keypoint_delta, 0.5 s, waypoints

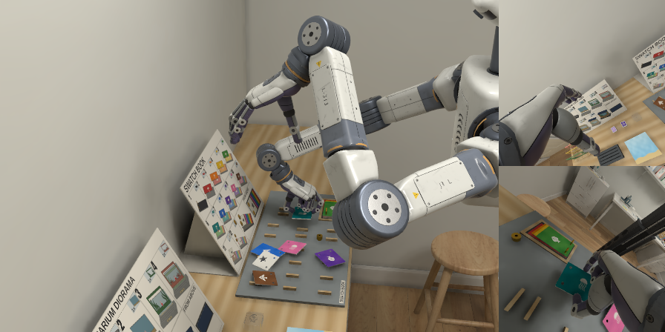R 149 961 1705, 1 100 4, 99 0 -17, 33, tips 16 14 112, 16 78 111, 6 45 62, -10 42 56, -22 42 51. L 26 466 1132, 0 100 0, 98 0 -19, 96, tips 15 12 123, 21 -106 124, 4 -106 125, -13 -107 122, -28 -104 102. Base. Camera 1015, -1 42 91, 100 2 0

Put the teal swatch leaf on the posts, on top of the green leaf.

R516483516523499508478500480t500506499i500495498m500500500r500500500l500500500 L500500500
